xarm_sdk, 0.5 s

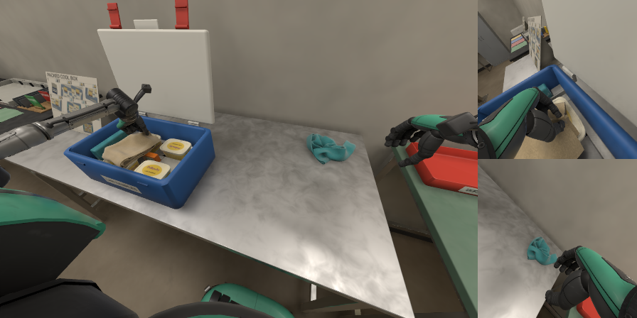R 530 -237 1051, 17 4 -98, 95 26 18, 47, tips 15 16 124, 21 78 125, 4 77 125, -12 78 122, -28 80 109. L 513 620 940, 26 -4 -97, -14 -99 1, 0, tips 15 -37 123, 16 -56 124, 7 -45 63, -10 -43 56, -22 -42 51. Base. Head 20 40. Camera 119 29 1332, 66 26 -71, 34 -94 -3
right.set_servo_cartesian([530.3, -236.5, 1050.9, 169.8, 0.1, 105.2])
right.set_gripper_position(413)
right.move_thumb(15.0, 15.7, 124.4)
right.move_index(21.1, 77.6, 125.3)
right.move_middle(3.7, 77.1, 125.4)
right.move_ring(-12.3, 77.9, 121.9)
right.move_little(-27.9, 79.6, 109.2)
left.set_servo_cartesian([512.6, 619.6, 940.2, 179.6, -15.1, -7.9])
left.set_gripper_position(0)
left.move_thumb(15.4, -37.3, 123.3)
left.move_index(16.2, -56.4, 123.9)
left.move_middle(6.6, -44.9, 62.6)
left.move_ring(-10.0, -42.9, 55.8)
left.move_little(-22.1, -42.0, 51.3)
base.move(0.0, 0.0, 0.0)
head.move(20.1, 39.9)

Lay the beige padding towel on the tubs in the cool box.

right.set_servo_cartesian([530.5, -236.5, 1050.7, 169.9, 0.1, 105.2])
right.move_thumb(14.8, 15.1, 124.8)
right.move_index(21.0, 77.5, 125.4)
right.move_ring(-12.9, 77.6, 122.0)
left.set_servo_cartesian([502.9, 619.8, 961.8, 179.6, -15.1, -7.9])
left.set_gripper_position(4)
left.move_thumb(16.6, -50.2, 118.5)
left.move_index(18.1, -44.2, 119.1)
left.move_middle(6.6, -45.0, 62.6)
left.move_ring(-10.0, -43.0, 55.5)
left.move_little(-21.8, -42.0, 51.4)
base.move(0.0, -0.2, 0.0)
